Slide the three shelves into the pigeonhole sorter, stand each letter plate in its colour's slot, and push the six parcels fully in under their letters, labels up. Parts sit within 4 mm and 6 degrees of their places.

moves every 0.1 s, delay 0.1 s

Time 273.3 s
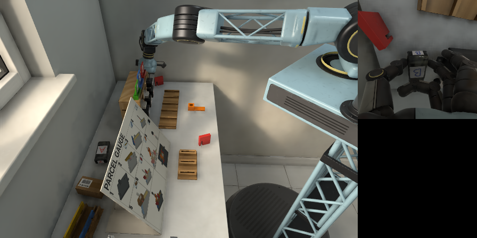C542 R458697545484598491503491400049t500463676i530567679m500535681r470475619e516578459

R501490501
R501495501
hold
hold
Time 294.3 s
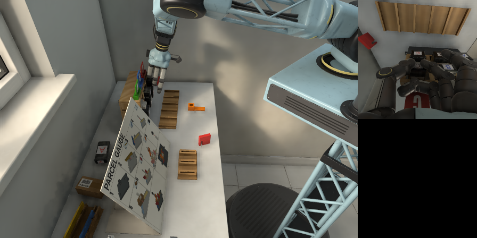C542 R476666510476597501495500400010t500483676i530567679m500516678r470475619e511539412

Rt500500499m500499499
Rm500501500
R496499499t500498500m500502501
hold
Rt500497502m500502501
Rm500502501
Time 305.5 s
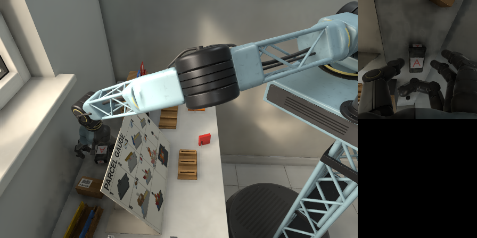C542 R423693419486597521401488491066t500456676i530567679m500544678r470475619e522568359

R498511500
R500513498500500498500
R499511497
R500510499500500499500
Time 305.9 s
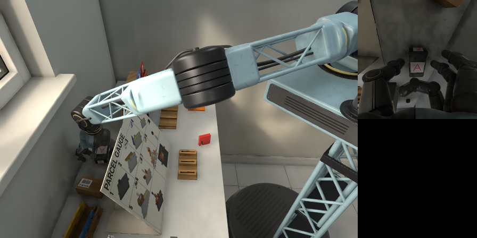C542 R423698418489597521401490492066t500456676i530567679m500544678r470475619e520570362

R499509501
R499507501500500499500
R499504501
hold
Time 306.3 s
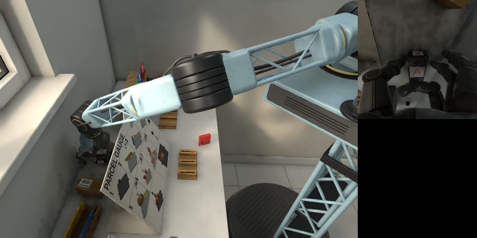C542 R422702418490597521401492492066t500456676i530567679m500544678r470475619e520574363

hold
hold
hold
Rt500506500m500489501
hold
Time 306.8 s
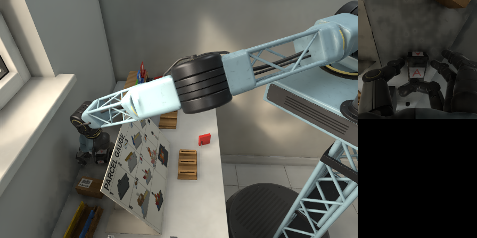C542 R422702418491597521401492492065t500456676i530567679m500544678r470475619e519575364

Rm500489501
Rm500488500
Rm500488499
Rt500503501m500487499
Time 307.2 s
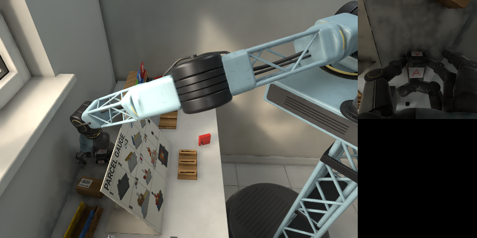C542 R422702418491597521401492491050t500460676i530567679m500533680r470475619e519575364

Rt500506500
Rt500509499m500489498
R501501500t500511499
Rt500513498
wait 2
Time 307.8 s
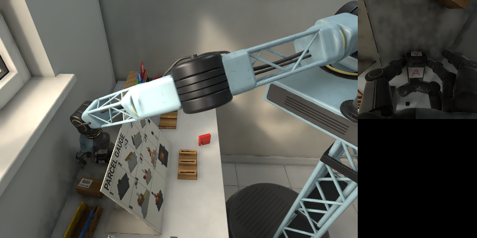C542 R423702418491597521401492492049t500460677i530567679m500532680r470475619e520575363

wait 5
R499498500
R499496500
R500492501500500501500
R501488503
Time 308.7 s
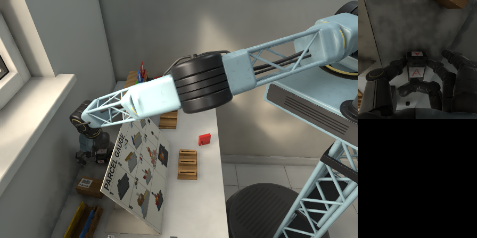C542 R422701418491597521401492492049t500461677i530567679m500533681r470475619e520574363

R502486503
R502487504500500501500
R502488503
R501487502500500501500
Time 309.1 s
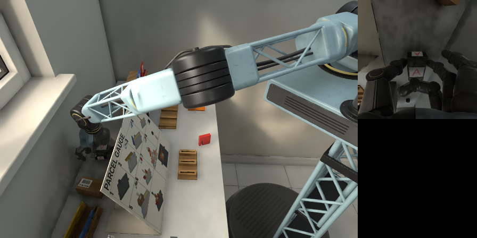C542 R423696419489597521401490491049t500462677i530567679m500534681r470475619e520570362

R500489501
R500492501
hold
hold
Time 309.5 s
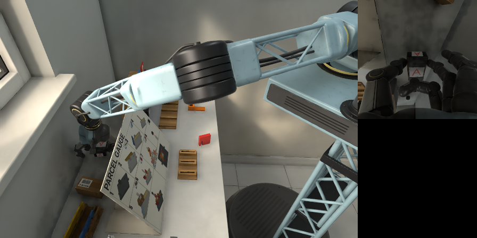C542 R423692420488597521401490491049t500462677i530567679m500534681r470475619e520567361

hold
R500499500
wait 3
R501495503
R502490506
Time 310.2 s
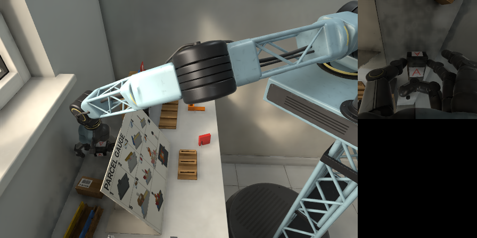C542 R423692420488597521401490491049t500462677i530567679m500534681r470475619e520567361

R504483510501499501500
R505479513
R505477514501498501500
R505477514
